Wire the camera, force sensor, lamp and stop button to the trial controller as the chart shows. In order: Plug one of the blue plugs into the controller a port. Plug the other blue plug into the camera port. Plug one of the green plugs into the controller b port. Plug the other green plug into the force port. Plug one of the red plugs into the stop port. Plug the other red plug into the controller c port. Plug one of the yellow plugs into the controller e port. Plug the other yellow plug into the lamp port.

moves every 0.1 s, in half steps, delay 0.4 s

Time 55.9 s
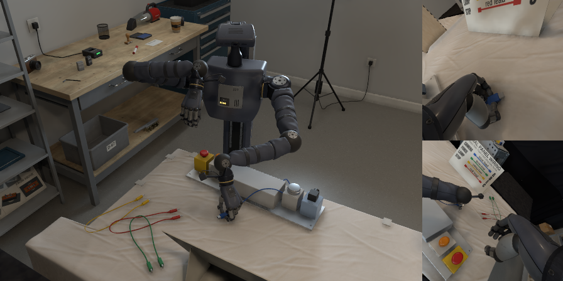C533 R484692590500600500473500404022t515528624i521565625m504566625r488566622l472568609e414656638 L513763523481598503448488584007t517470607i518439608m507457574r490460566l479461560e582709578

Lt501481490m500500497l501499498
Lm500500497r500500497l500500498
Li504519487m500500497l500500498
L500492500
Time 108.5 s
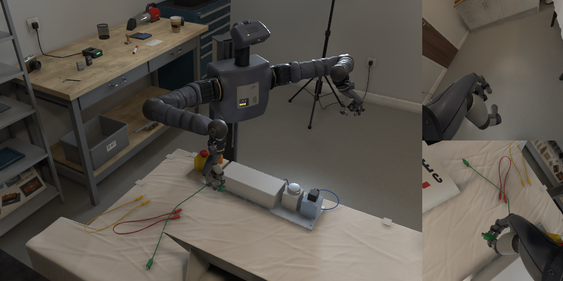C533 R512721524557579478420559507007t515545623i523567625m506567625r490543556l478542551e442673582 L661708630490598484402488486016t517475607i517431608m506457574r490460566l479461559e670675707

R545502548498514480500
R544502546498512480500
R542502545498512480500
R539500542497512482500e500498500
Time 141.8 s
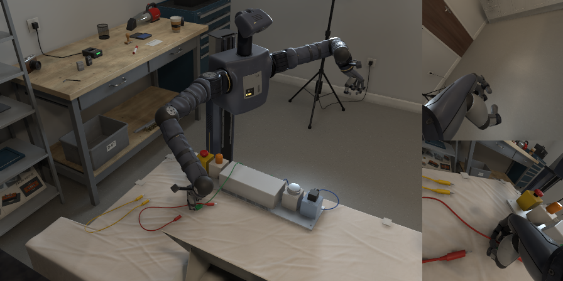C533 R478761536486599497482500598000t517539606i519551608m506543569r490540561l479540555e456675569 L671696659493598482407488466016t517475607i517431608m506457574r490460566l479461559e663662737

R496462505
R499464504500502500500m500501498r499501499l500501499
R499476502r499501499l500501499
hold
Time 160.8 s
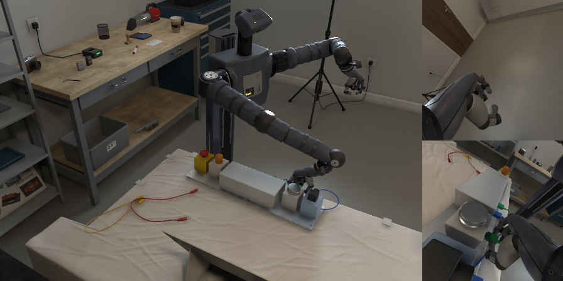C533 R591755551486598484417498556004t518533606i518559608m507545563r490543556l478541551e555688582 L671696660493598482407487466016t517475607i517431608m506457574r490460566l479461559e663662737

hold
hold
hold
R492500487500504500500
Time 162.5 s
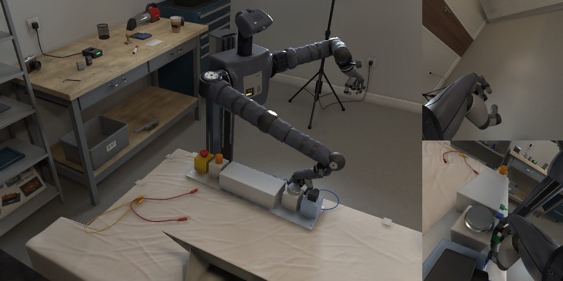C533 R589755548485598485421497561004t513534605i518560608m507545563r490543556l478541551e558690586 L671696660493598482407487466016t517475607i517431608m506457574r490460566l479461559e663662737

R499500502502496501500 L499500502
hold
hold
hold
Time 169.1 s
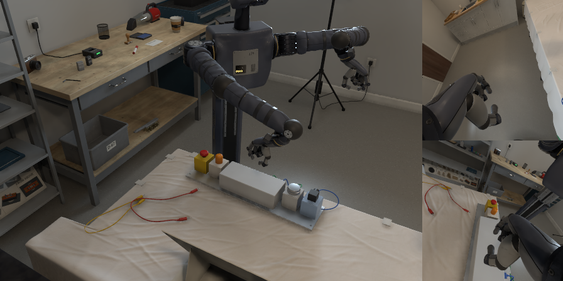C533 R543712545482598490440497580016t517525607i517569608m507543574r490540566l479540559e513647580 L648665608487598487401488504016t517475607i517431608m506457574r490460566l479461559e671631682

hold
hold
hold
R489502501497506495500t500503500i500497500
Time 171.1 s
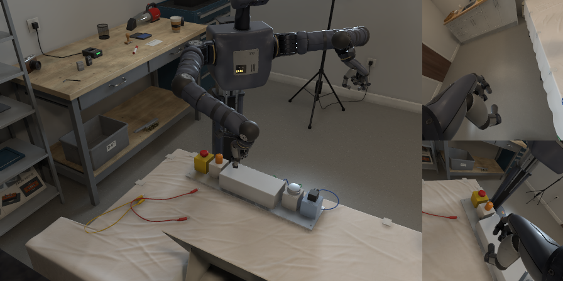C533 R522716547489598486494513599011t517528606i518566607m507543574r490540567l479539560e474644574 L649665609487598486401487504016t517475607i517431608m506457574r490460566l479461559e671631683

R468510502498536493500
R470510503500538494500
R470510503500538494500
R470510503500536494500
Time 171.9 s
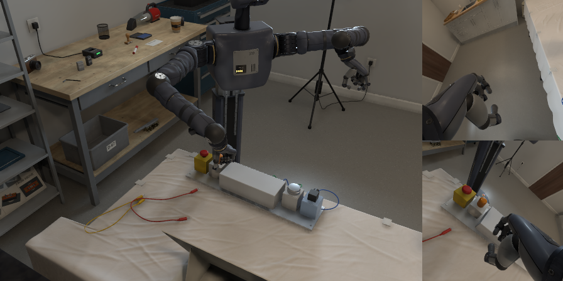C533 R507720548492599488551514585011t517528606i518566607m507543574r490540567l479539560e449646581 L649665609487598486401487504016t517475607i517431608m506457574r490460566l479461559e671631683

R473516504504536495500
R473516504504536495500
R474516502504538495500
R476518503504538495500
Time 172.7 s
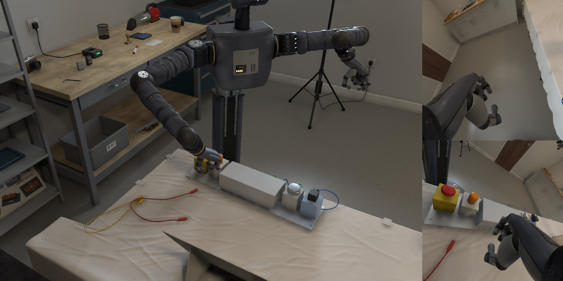C533 R496727549495600496589506546011t517528606i518566607m507543574r490540567l479539560e431648591 L649665609487598486401487504016t517475607i517431608m506457574r490460566l479461559e671631683

R477524505508536496500
R477524505506538496500
R477524505506538496500
R480524504508536496500
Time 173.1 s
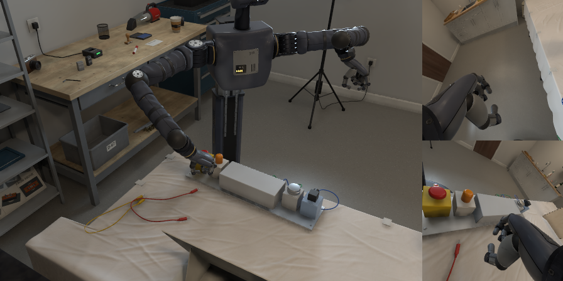C533 R491731550497600501598502521011t517528606i518566607m507543574r490540567l479539560e425649597 L649665609487598486401488504016t517475607i517431608m506457574r490460566l479461559e671631683

R479526506509536497500
R480526504509536497500
R479528506508536496500
R479528506508536496500
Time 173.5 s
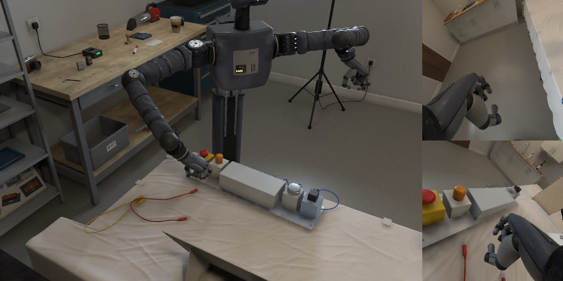C533 R486736552502600507600499493011t517528606i518566607m507543574r490540567l479539560e421651602 L649665609487598486401488504016t517475607i517431608m506457574r490460566l479461559e671631683

R479528506509536497500
R480528504509536497500
R479530506508536496500
R479530506508536496500
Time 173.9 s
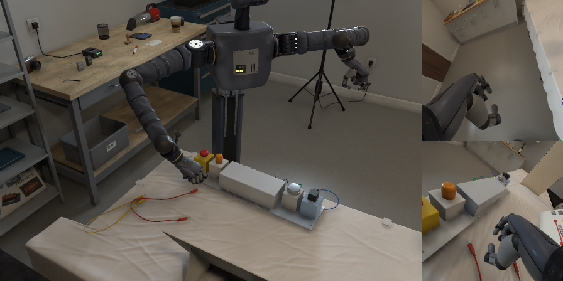C533 R482742553507599512594498467011t517528606i518566607m507543574r490540567l479539560e418652606 L649665609487598486401488504016t517475607i517431608m506457574r490460566l479461559e671631683

R479528506509534497500
R486520504507526498500
R491514503503518499500
R495508503503510499500
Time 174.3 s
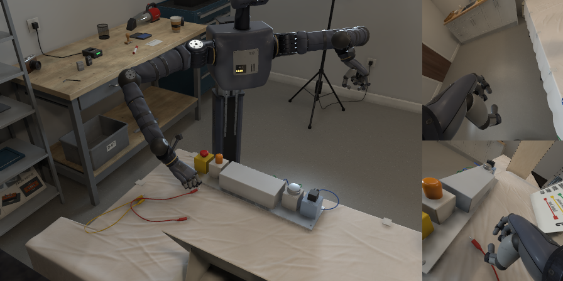C533 R478748554513598516582498443011t517528606i518566607m507543574r490540567l479539560e415653609 L649665609487598486401488504016t517475607i517431608m506457574r490460566l479461559e671631683

R496504501503506499500
R498502499
hold
hold
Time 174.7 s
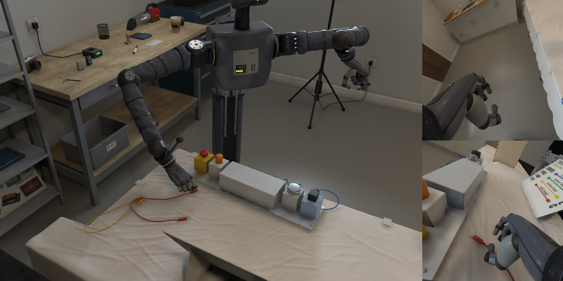C533 R475752555518597518571500430011t517528606i518566607m507543574r490540567l479539560e414654611 L649665609487598486401488504016t517475607i517431608m506457574r490460566l479461559e671631683

hold
R513514513
R525528521
R529536522497500501500
R522536516497502501500
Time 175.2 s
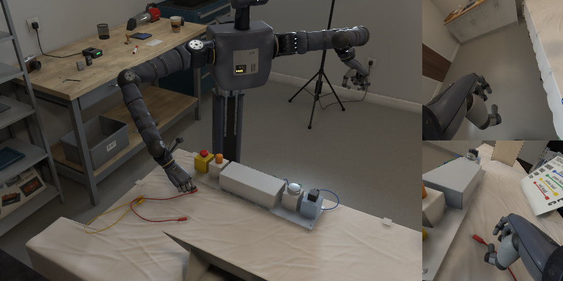C533 R475753555519596518569500428011t517528606i518566607m507543574r490540567l479539560e414654611 L649665609487598486401488504016t517475607i517431608m506457574r490460566l479461559e671631683

R513536511
R505532504
R499520502
hold
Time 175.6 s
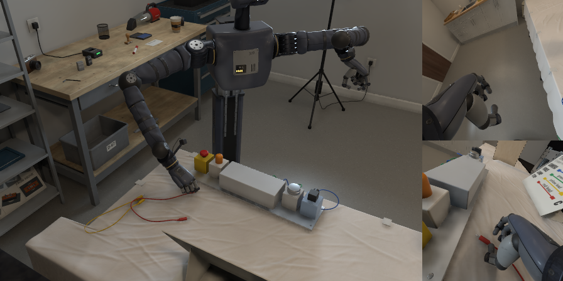C533 R479757558518597518569500428011t517528606i518566607m507543574r490540567l479539560e416656609 L649665609487598486401488504016t517475607i517431608m506457574r490460566l479461559e671631683

hold
hold
Rt500505500i500496500
hold
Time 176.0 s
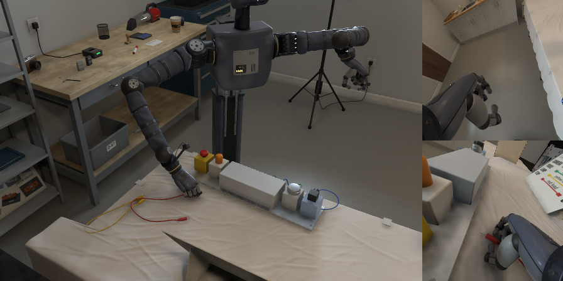C533 R480764560518597518569500428011t517528606i518566607m507543574r490540567l479539560e418661608 L649665609487598486401488504016t517475607i517431608m506457574r490460566l479461559e671631683

Ri500496500
Ri500496500
Rt500501500i501496500
Rt500501500i501496500
Rt500502500i501495500
Rt500501499i500498499r500500499
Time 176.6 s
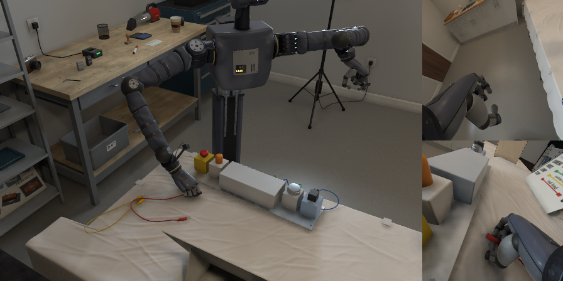C533 R480764560518597517569500428005t518533606i518562607m507543574r490540567l479539560e418660608 L649665609487598486401488504016t517475607i517431608m506457574r490460566l479461559e671631683

Rt501509495i501492495m500500498r500500497l500501498
Rt502516490i503486490m500500497l501500497
Rt503518489i504484489m500500497r500500497
Rt503518490i504483490m500500497r500500497l501501497
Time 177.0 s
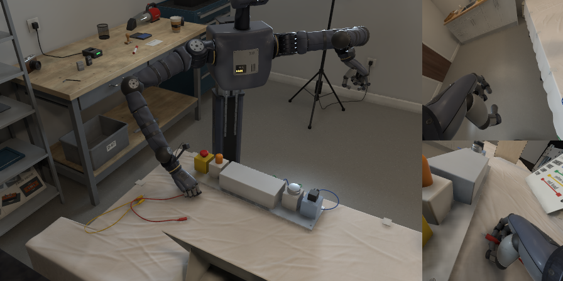C533 R480764560518597517569500428002t517534606i519558608m507543574r490540567l479539560e418660608 L649665609487598486401488504016t517475607i517431608m506457574r490460566l479461559e671631683

Rm500500497r500500497l501501497
Rm500500497r500500497
Rm500500497r500500497l500500498
R500488500 Lt500499499i500502499
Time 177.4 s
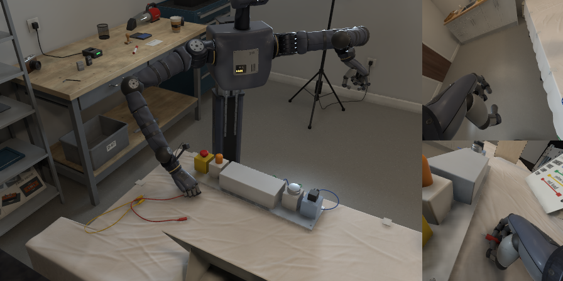C533 R480764560518597517569500428000t518536604i519557606m507543571r490540564l479539557e417660608 L649665609487598486401488504016t517475607i517431608m506457574r490460566l479461559e671631683

R500468500m500500497r500501497l500500498 Lt501494498i501506498m500500498r500500498l500500499
R490448505499496502500 Lt500498499i500502499m500500501r499500500l501500500
R471440518499488504500 Lt501494498i501505498m500500498r500500498l500500499
R450438532496480507500m500501498r499501499l500501499 Lt500501501i500500501m500500501r500500501l500500501
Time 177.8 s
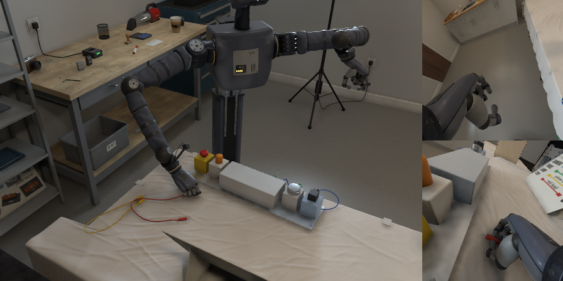C533 R480764560518597517569500428000t518536605i519556607m507543568r490540560l479540554e417660608 L649665609487598486401488504016t517475607i517431608m506457574r490460566l479461559e671631683

R430442547494474511500 Lt501497499i501505499m500500499r500499499l500500499
R426446558494470513500 Lt500502501i500500501m500500501r500500501l500500501
R433450569496468511500m500501499r500501499l500501499 Li499499501m500500501r500500501
R447458571501466511500
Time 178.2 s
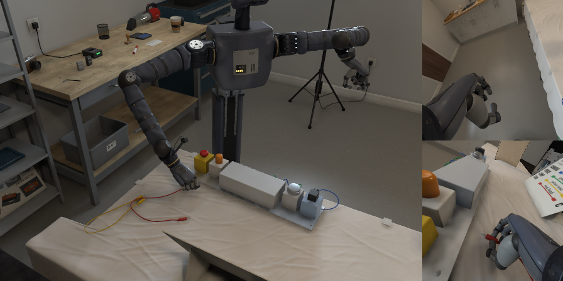C533 R478754561516597517572500430000t518536605i519556607m507543565r490541558l479540552e414653611 L649665609487598486401488504011t517471605i518435606m506457573r490460565l479461559e671631683

R462468570505464512500
R478478568509462511500 Li500499500
R488484568510462509500e494498532
R496488564511462510500e498500520
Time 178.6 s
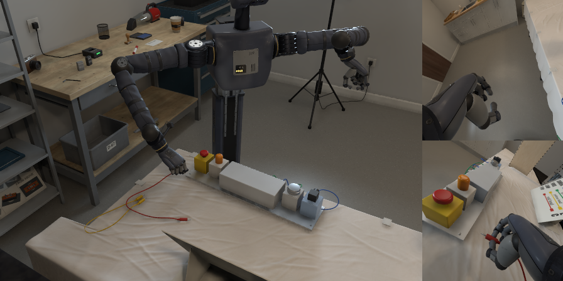C533 R463743573505599515584504446000t518536605i519556607m507545563r490542557l478541552e405646628 L648665609487598486401488504009t518470606i518436607m506457573r490460565l478461559e671631683

R501492555511464510500e499502504
R506494546512464508500
R508498540512464508500
R510498535514462509500
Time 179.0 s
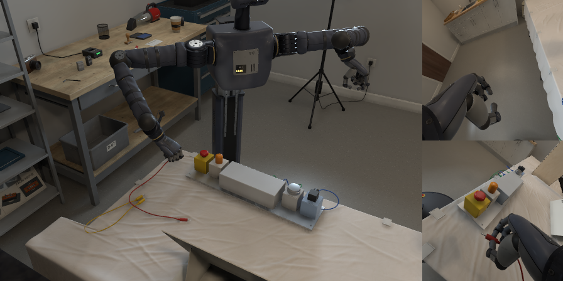C533 R457738586494598518594512467000t518536605i519556607m507545563r490542556l478542551e401644638 L649665609487598486401488504011t517471606i517435608m506457574r490460566l478461560e671631683

R512498535514464509500
R514498536512464508500
R514498536512464508500
R514500534513464506500 L488504498
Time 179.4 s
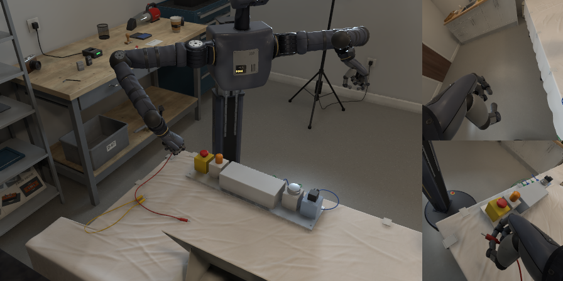C533 R457736597482596522598519494000t518536605i519556607m507545563r490542556l478542551e402644638 L649665609487598486401488504011t517471606i518434608m506457574r490460566l478461560e671631683

R515500532513464506500 L469514492501502504500
R515500530511464506500 L444526484502506507500
R517500526509462505500 L423534477504508508500
R517502526510462503500 L411540475503508509500
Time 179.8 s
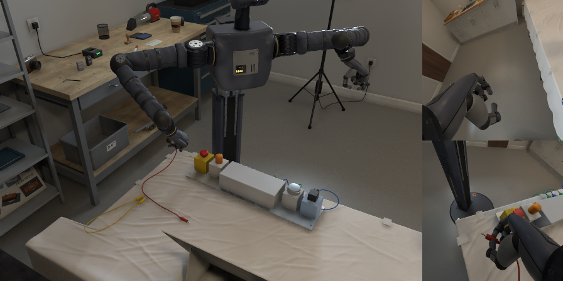C533 R459735606469592525593525526000t518536605i519556607m507545563r490542556l478542551e404645631 L649665609487598486401488504011t517471606i518434608m506457574r490460566l478461560e671631683

R515502526511464504500e524506453 L407542474503508511500e481492429
R516500528511464504500e526504452 L405542475503508511500
R519500525510462503500 L405542475503508511500
R519502527510462503500 L405542475505508512500
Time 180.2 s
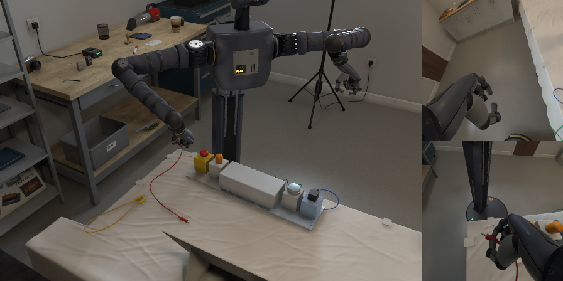C533 R462735612458588521581526552000t518536605i519556607m507545563r490542556l478542551e407647622 L638670606483598488402484507011t517471606i518434608m506457574r490460566l478461560e670631675

R519502525510464503500 L406542473505508510500
R519502525510464501500 L406542473503508509500
R521502526510464501500 L406544473503508511500
R524502529511464499500t502517491i504483488r500501499 L406542473505508512500e450516427
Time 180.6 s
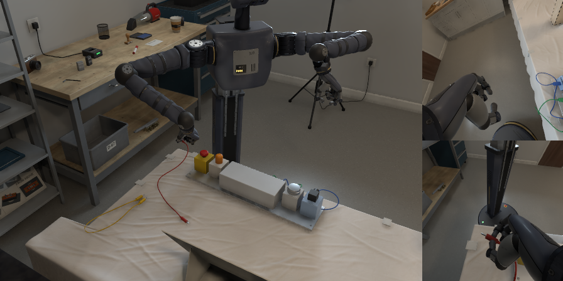C533 R465736618451586515563523574000t518536605i519556607m507545563r490542556l478542551e413649612 L617679601475596492404476512011t517471606i518434608m506457574r490460566l478461560e666630659

R528502530511464497500 L407542474505508512500e448516433
R531502529512464495500e557522453 L407542474503508509500
R532504530514464496500e564522452 L405544475503508509500
R534504526515464494500 L405542475505508510500
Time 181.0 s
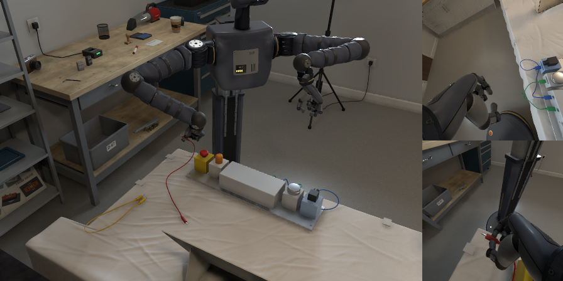C533 R469736623447584508540517590000t518536605i519556607m507545563r490542556l478542551e421653602 L597688595468595496406469516011t517471606i518434608m506457574r490460566l478461560e657633641

R534506524515464494500 L406542473505508512500
R536506518511464493500 L406542473503508511500
R537508516505464491500 L405544475503508509500
R538510512502464488500 L405544475505506510500
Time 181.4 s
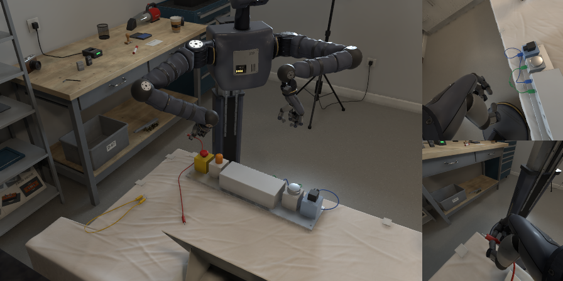C533 R476737629448585501515508599000t518536605i519556607m507545563r490543556l478542551e433658592 L576697590461592502410462521011t517471606i518434608m506457574r490460566l478461560e644637627

R537510508500464487500 L406542473505506510500e426532468
R537510504500464487500 L407542474505508510500e423526471
R535512501498464487500 L409542475503508509500
R537512497498466487500 L411540475503506509500
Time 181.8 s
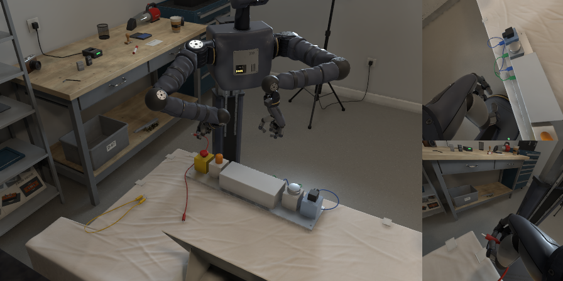C533 R483738633453588494488501599000t518536605i519556607m507545563r490543556l478542551e447664585 L556706584455589508414454524011t517471606i518434608m506457574r490460566l478461560e629645616

R535510495499464485500 L413536476503506509500e425554492
R534512492495466484500 L419536478504506508500e425556499
R532514492491466482500 L425536480504504508500e427538499
R531514489492468480500 L433538480504504508500e432526501
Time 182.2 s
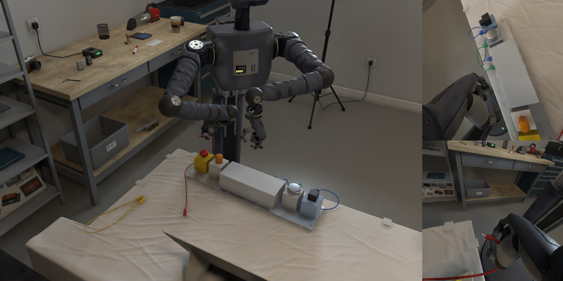C533 R492741633464592482462504593000t518536605i519556607m507545563r490543556l478542551e460669581 L535716579449585514419447526011t517471606i518434608m506457574r490460566l478461560e612652610

R530512487492468480500 L439542482502504507500e436522504
R530512485490468480500 L456544488501504504500e449528509
R531514483490468480500 L479544493e471538512
R526512485491472482500 L496540499e487538513
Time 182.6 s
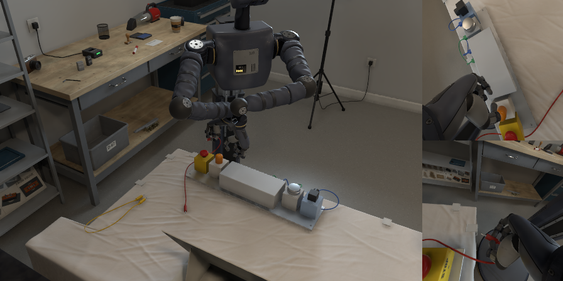C533 R500744631481594471441512580000t518536605i519556607m507545563r490543556l478542551e471670580 L517723575445581519424442528011t517471606i518434608m506457574r490460566l478461560e596662609

R520508490494480487500 L502532501
R513506494496488492500 L500524500
R506504496497494495500 L500522500
L499516502
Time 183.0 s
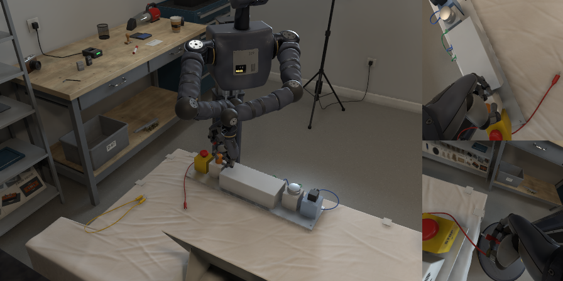C533 R506746628500593464428525565000t517536605i519556607m507545563r490543556l478542551e476670579 L508731572443579523426439529011t517471606i518434608m506457574r490460566l478461560e585668610

R501500498500498500500 L499514502
L497514501i499496503
Li499495503
R498500499 Li499494504
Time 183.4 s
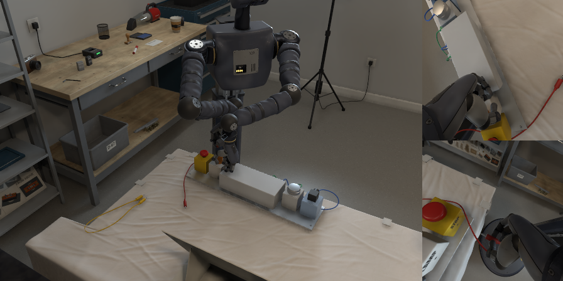C533 R510748626513591461423534553000t517536605i519556607m507545563r490543556l478542551e478670579 L508737572443579522426439529010t517471606i518437606m506457574r490460566l478461560e584671612

L495512503503500503500i499493504
Li498492504
R497500497 Li498492504
Li498492504
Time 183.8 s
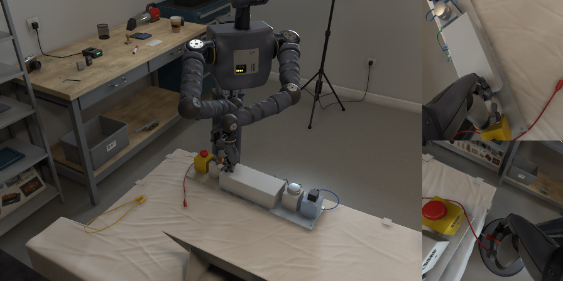C533 R510748626513591461422534553000t517536605i519556607m507545563r490543556l478542551e478670579 L508738572444580521426440529009t517471606i518438606m506457574r490460566l478461560e583672612

L497514501i498491504
hold
hold
R491502482500502500500 Li498491503
R481504467 Li498490503
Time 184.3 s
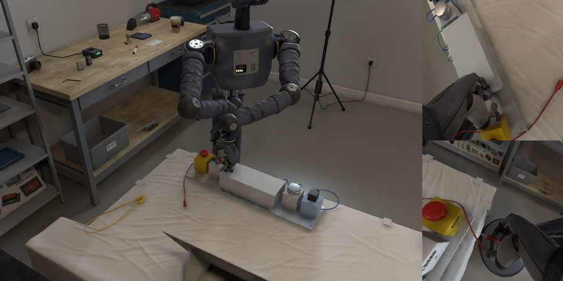C533 R510748626513591461422534553000t517536605i519556607m507545563r490543556l478542551e478670579 L508737572444580521426440529010t517471606i518437607m506457574r490460566l478461560e583671612

R475504460500502500500e462472494
R477504461e461474496
R478506463502502501500e453488503 Li498490503
R480510466e446504512
R483516474
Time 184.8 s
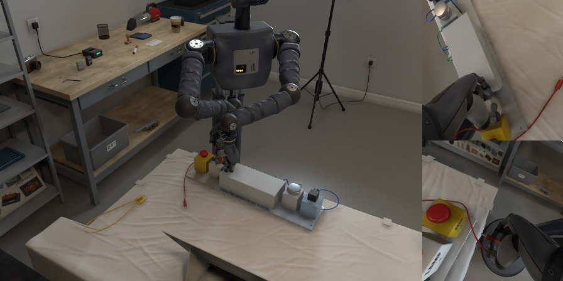C533 R508748623513591460423534553000t517536605i519556607m507545563r490543556l478542551e474668578 L508737572444580521426440529010t517471606i518436608m506457574r490460566l478461560e583671612

R489522482
R493522489
R496516492e485514508
R495508490e479516512
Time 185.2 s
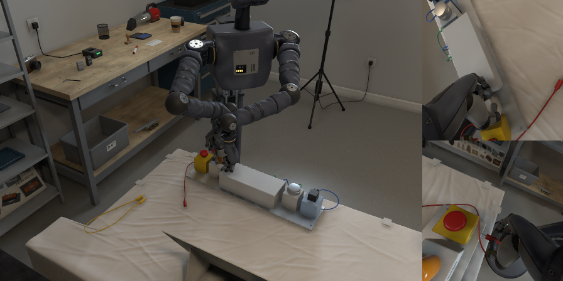C533 R504750615512591461423534555000t517536605i519556607m507545563r490543556l478542551e464665579 L508737572444580521426440529011t517471606i518436608m506457574r490460566l478461560e583672612

R493504489e478510510
R493502489
R495500488
R494500487
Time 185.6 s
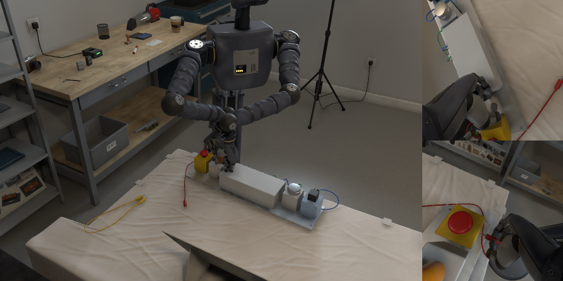C533 R502754613512591461423534554000t517536605i519556607m507545563r490543556l478542551e461667580 L508737572444580521426440529011t517471606i517435608m506457574r490460566l478461560e583671612

R492500487
Li498490504
hold
R498502493
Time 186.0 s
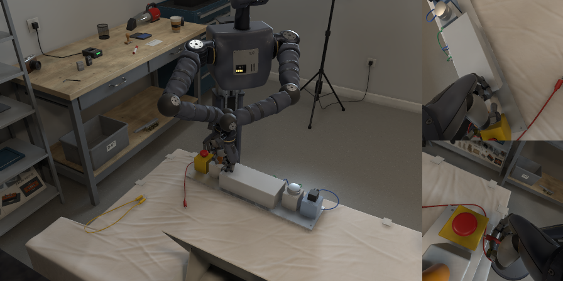C533 R501754611512591461423534554000t517536605i519556607m507545563r490543556l478542551e458668582 L508737572444580521426440529011t517471606i517435608m506457574r490460566l478461560e583671612

hold
hold
L501520503i499491503
L503524503
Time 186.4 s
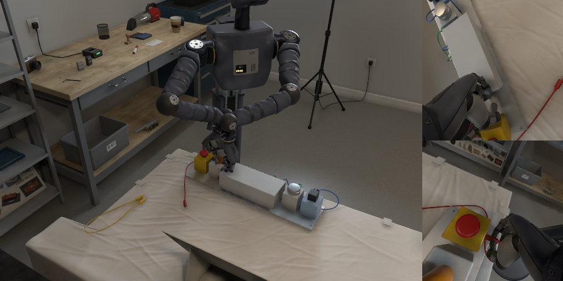C533 R500754610512591461423534554000t516536605i519556607m507545563r490543556l478542551e457667582 L508737572444580521426440530011t517471606i517435608m506457574r490460566l478461560e583671612

R492500485501502498500 L506524508i499491502
R487500477 L505522510
R483500469500504500500t505517492i504482487 Li498489503
R480502464500506500500t505517490i504483489 Li497488504
R485502470 L503522505
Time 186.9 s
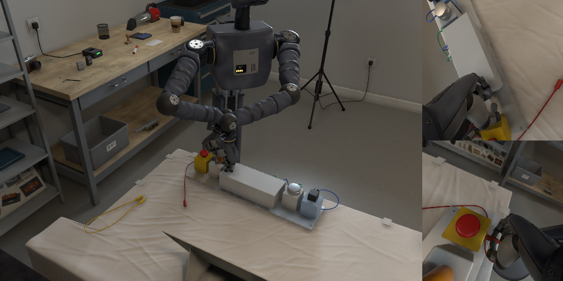C533 R500754610512591461423534554000t516536605i519556607m507545563r490543556l478542551e457667582 L508737572444580521426440530011t517471606i518436608m506457574r490460566l478461560e583672612

R487502475
Li496487504
hold
R491502482 Li496486504
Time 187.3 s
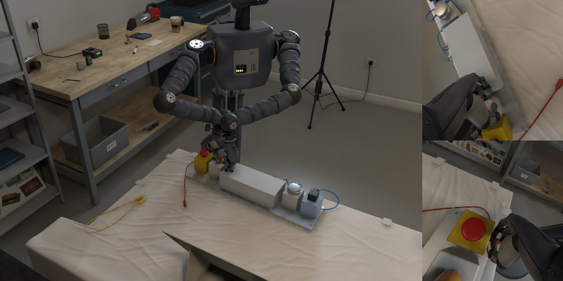C533 R498754608512591462425534557000t514536605i519557608m507545563r490543556l478542551e453665583 L508737573444580520426440531010t517471606i519437607m506457574r490460566l478461560e584672612

R494502487497496501500 L500520500i496486504
R498502493495490503500 L499518497
R503504499495488503500 L497516497i496486504
R503504503497488501500 L497516495i496486504
R503502503500492500500
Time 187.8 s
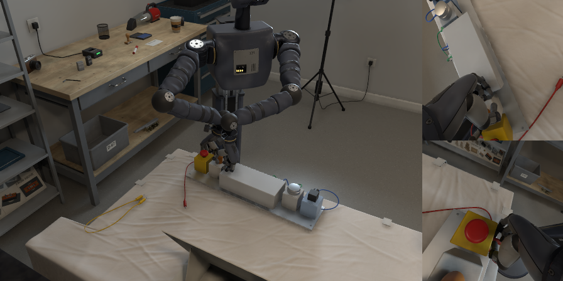C533 R498754607512591461426534557000t513537605i518557608m507545563r490543556l478542551e452665583 L508738573444580520426440531010t517471606i518437607m506457574r490460566l478461560e584672612

R502502501 L500516494
hold
hold
Rt502514493i503487492 L502488494i497489503
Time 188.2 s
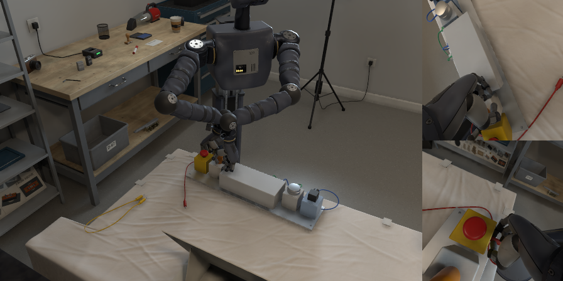C533 R498754608513590459421535551000t516536605i519557608m507545563r490543556l478542551e455666582 L508737573444580521425440529011t517471606i517434608m506457574r490460566l478461560e583672612

Rt501505498i501495498 L508460496
Rt500499500i500501500 L523450507i498497501e545478491
Rt501498500i500502500 L543456523i501509497e563480493
Rt501497500i500503500 L557472531499500502500i502511496
